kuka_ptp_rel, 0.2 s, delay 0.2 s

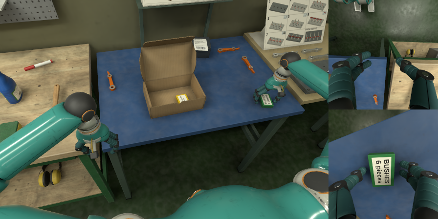R joints 87 84 -62 75 95 -87 -63, 553 -474 866, 0 1 -100, 26 96 1, 75, tips 0 -48 145, 12 45 146, -12 45 146. L joints 97 98 -48 129 110 -96 -32, 381 294 992, 5 1 -100, 2 100 1, 56, tips 0 37 145, 12 -36 146, -12 -35 146. Torso joints 398. Base. Camera 24 181 1608, 60 -17 -78, -23 -97 3

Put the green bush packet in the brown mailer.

R: PTP_REL {A1 0.21, A2 0.07, A3 0.07, A4 0.09, A5 0.01, A6 -0.26, A7 0.10}
R: GRIP(27.6)
R: SET_thumb({thumb_x 0.0, thumb_y 14.9, thumb_z -4.1})
R: SET_index({index_x 0.0, index_y -12.5, index_z -2.1})
R: SET_middle({middle_x 0.0, middle_y -13.0, middle_z -2.1})
L: PTP_REL {A1 -0.02, A2 0.08, A3 0.01, A4 0.02, A5 0.02, A6 0.04, A7 -0.06}
L: GRIP(55.3)
